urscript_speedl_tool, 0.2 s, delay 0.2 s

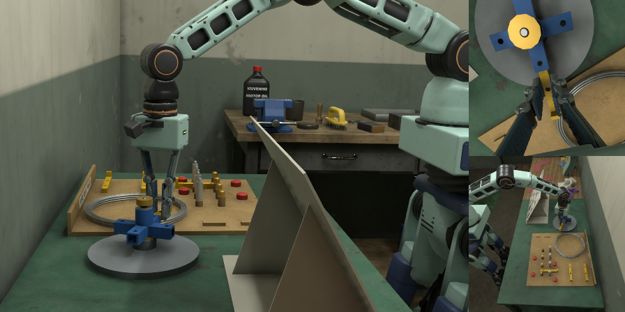R -133 328 1032, 0 100 0, -98 0 22, 13. Base. Camera 1249, 1 21 98, 100 -4 0

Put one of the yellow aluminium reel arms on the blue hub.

speedl(in_tool([-0.002, 0.025, 0.001, 0.00, -0.02, -0.32]), a=5)
rq_move(242)
set_base([0.000, 0.000, 0.00])
